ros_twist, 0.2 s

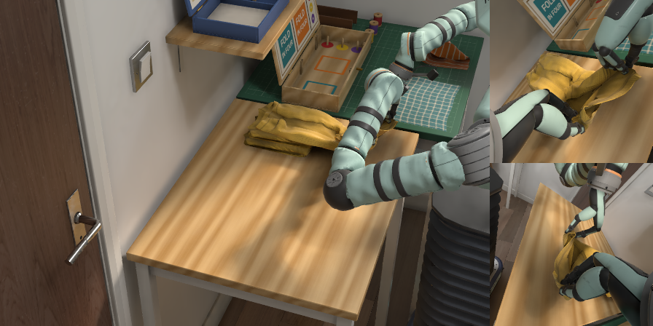R 392 -144 74, -10 -1 -99, 50 86 -6, 0, tips 14 31 105, 19 41 105, 4 39 105. L 399 -12 82, -30 -4 -95, -94 19 29, 0, tips 14 -28 106, 19 -41 105, 7 -41 107. Base. Camera -100 1563 1268, 38 -69 -61, -88 -47 -1

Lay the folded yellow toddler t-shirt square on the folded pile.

right_twist: {linear: {x: 0.018, y: -0.004, z: 0.085}, angular: {x: -0.03, y: 0.11, z: -0.08}}
right_gripper: {position: 0.000}
right_thumb: {thumb_x: 0.000, thumb_y: 0.000, thumb_z: 0.000}
right_index: {index_x: 0.000, index_y: 0.000, index_z: 0.000}
right_middle: {middle_x: 0.000, middle_y: 0.000, middle_z: 0.000}
left_twist: {linear: {x: 0.011, y: 0.002, z: 0.074}, angular: {x: -0.02, y: -0.05, z: -0.04}}
left_gripper: {position: 0.000}
left_thumb: {thumb_x: 0.000, thumb_y: 0.000, thumb_z: 0.000}
left_index: {index_x: 0.000, index_y: 0.000, index_z: 0.000}
left_middle: {middle_x: 0.000, middle_y: 0.000, middle_z: 0.000}
cmd_vel: {linear: {x: 0.000, y: 0.000}, angular: {z: 0.00}}
